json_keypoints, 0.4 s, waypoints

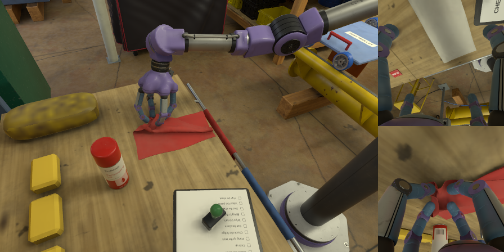R 779 -494 25, 27 24 -93, -1 97 24, 40, tips 0 -29 178, 29 0 179, 0 31 179, -31 0 179. L 756 277 177, -2 13 -99, 24 -96 -13, 195, tips 0 110 179, 110 0 179, 0 -110 179, -110 0 179. Camera 940 45 616, -33 -57 -75, -89 46 4
{"right": {"points": [747.3, -522.9, 137.1, 779.4, -523.7, 17.6, 778.9, -465.1, 32.3], "thumb": [0.0, -28.7, 178.0], "index": [28.7, 0.5, 178.5], "middle": [0.3, 31.4, 179.2], "ring": [-31.4, -0.4, 179.3]}, "left": {"points": [757.9, 261.6, 295.9, 781.6, 173.5, 163.0, 729.5, 380.6, 190.8], "thumb": [0.0, 109.8, 178.8], "index": [109.9, 0.0, 178.8], "middle": [0.0, -109.9, 178.8], "ring": [-109.9, 0.0, 178.8]}}

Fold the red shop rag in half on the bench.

{"right": {"points": [735.3, -521.7, 130.2, 766.8, -514.7, 12.3, 766.5, -470.1, 23.9], "thumb": [0.0, -22.6, 178.7], "index": [20.8, -0.4, 178.4], "middle": [0.3, 22.0, 178.3], "ring": [-22.0, -0.4, 178.3]}, "left": {"points": [758.1, 261.6, 295.7, 781.7, 173.5, 162.7, 729.6, 380.6, 190.8]}}
